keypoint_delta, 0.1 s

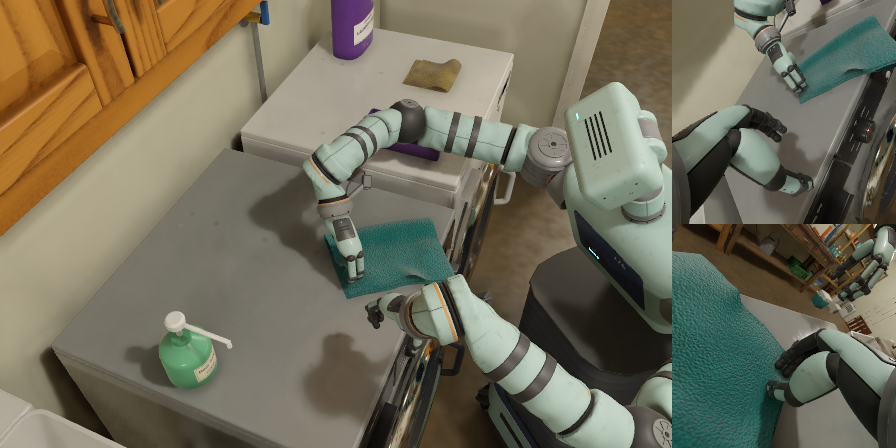R 5 877 726, 1 100 -1, 28 -2 -96, 16, tips 14 27 103, 18 56 105, 3 55 104. L 72 793 524, 1 100 1, 67 0 -74, 61, tips 13 -4 105, 17 -80 105, 4 -75 105. Camera 892, -2 72 69, 100 3 0

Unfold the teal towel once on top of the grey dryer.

R500505499504499485496499515t501512496i500492498m500498500 L499501499495500503503499498i500504500m500501500
